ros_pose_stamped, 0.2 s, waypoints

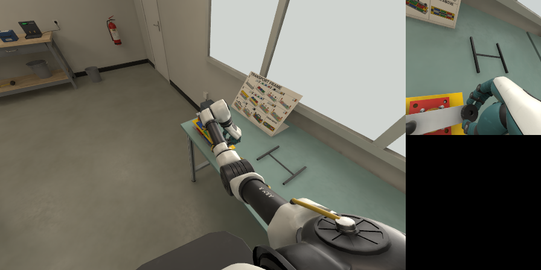R 535 -371 950, 10 18 -98, -47 -86 -21, 24, tips 16 27 124, 24 67 126, 6 65 125, -10 43 56, -22 42 50. Base. Head -22 45. Camera 69 -34 1558, 65 -26 -71, -37 -93 0
pose: {position: {x: 0.5355, y: -0.3714, z: 0.9496}, orientation: {x: -0.964, y: 0.246, z: -0.028, w: 0.101}}
gripper: {position: 0.0242}
thumb: {thumb_x: 0.0160, thumb_y: 0.0266, thumb_z: 0.1242}
index: {index_x: 0.0243, index_y: 0.0666, index_z: 0.1257}
middle: {middle_x: 0.0058, middle_y: 0.0650, middle_z: 0.1246}
ring: {ring_x: -0.0104, ring_y: 0.0432, ring_z: 0.0556}
little: {little_x: -0.0218, little_y: 0.0418, little_z: 0.0504}
base: {forward: 0.0000, left: 0.0000, turn_left: 0.000}
head: {pan: -0.383, tilt: 0.786}

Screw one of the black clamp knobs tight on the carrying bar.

pose: {position: {x: 0.5350, y: -0.3699, z: 0.9493}, orientation: {x: -0.828, y: 0.550, z: -0.057, w: 0.086}}
gripper: {position: 0.0093}
thumb: {thumb_x: 0.0179, thumb_y: 0.0395, thumb_z: 0.1212}
index: {index_x: 0.0230, index_y: 0.0578, index_z: 0.1236}
middle: {middle_x: 0.0058, middle_y: 0.0612, middle_z: 0.1235}
ring: {ring_x: -0.0101, ring_y: 0.0427, ring_z: 0.0558}
little: {little_x: -0.0214, little_y: 0.0417, little_z: 0.0504}
base: {forward: -0.0008, left: 0.0007, turn_left: 0.000}
